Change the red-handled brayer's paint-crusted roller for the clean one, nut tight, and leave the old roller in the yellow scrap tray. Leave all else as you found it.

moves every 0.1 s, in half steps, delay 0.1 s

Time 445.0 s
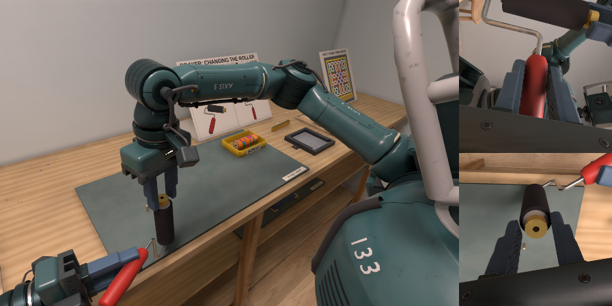C532 R474584337498600499461498408032e534540382 L468598316586498551497400502024e462601226

hold
hold
R500500500500508500500
R500500500500548500500e504486498
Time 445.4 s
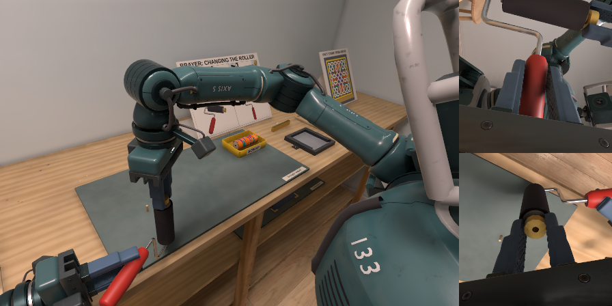C532 R474585337499600499481499402022e534541381 L468598316586498551497400502024e462601226

R500500500500594500500
R500498500500616498500
R500500500498620498500
R500500500498620500500e506478494
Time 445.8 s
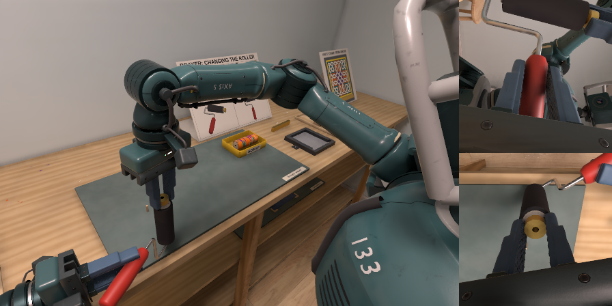C532 R474585337499600500432499427022e534538381 L468598316586498551497400502024e462601226

R500498500498620500500
R500498500498620498500
R500500500498620498500
R500500500500620498500e508474490
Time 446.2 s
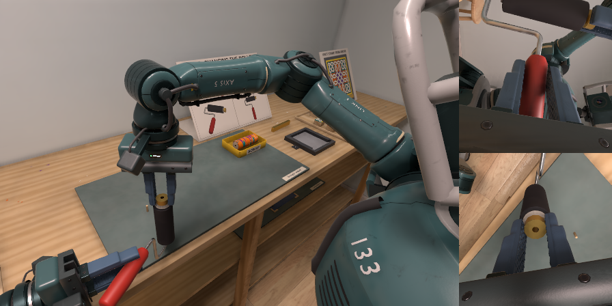C532 R474585336499600499400499505022e536534380 L468598316586498551497400502024e462602226

R500498500500620498500
R500498498500620498500
R500500500498620498500
R500500500498620498500e510472484
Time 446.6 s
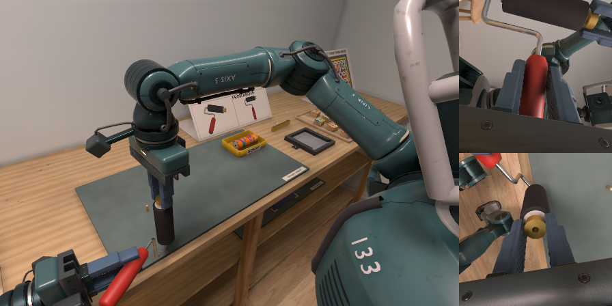C532 R473585336500600499448501585022e538528377 L468598316586498551496400502024e462601226

R502500500498620498500
R502498498500620498500
R500498500500620498500
R500500500498620498500
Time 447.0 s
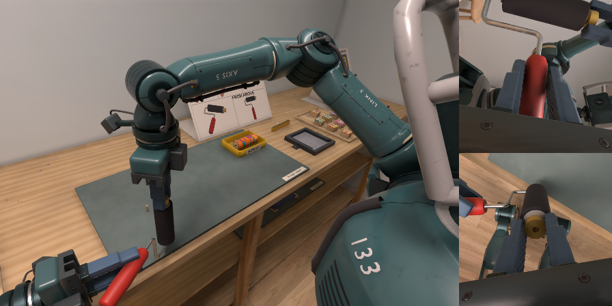C532 R473585336500600499522501598022e539523374 L468598316586498551496400502024e462601226

R500500500498620500500
R500500500498620500500e511470472
R500498500498622498500
R500498500498620498500
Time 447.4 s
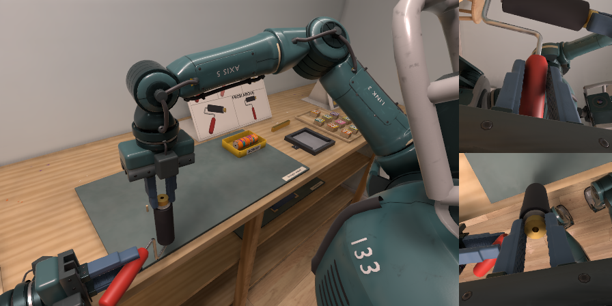C532 R473585337499600498593501536022e542516368 L468598316586498551497400502024e462602226

R500498500500620498500
R500500500500620498500
R498500500500614500500
R500500502500574500500
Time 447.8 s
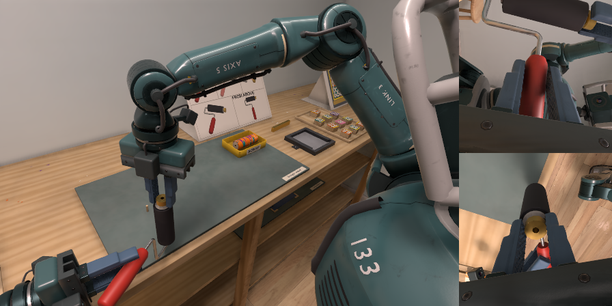C532 R474585336499600498592500462023e543513363 L467598316586498551496400502024e462602226

R500500500500528500500
hold
hold
R500500500500502500518
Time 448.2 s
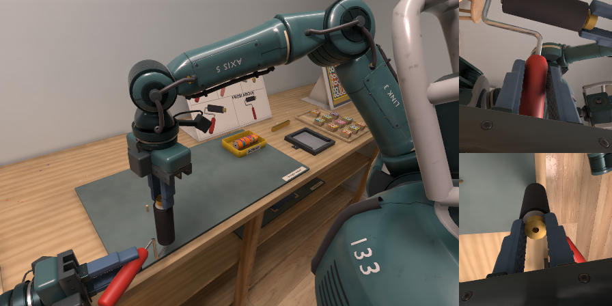C532 R474585337499600498576500435022e543511360 L467598316586498551496400502024e462602226

hold
hold
R500500500
hold
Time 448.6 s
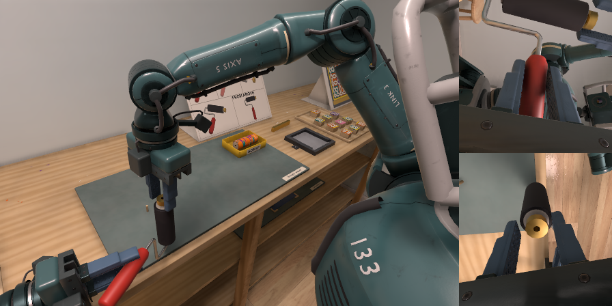C532 R474585337499600498575500434039e543511360 L468598316586498551497400502024e462602226

hold
R500498500
R500492500
R500482500
R500470500
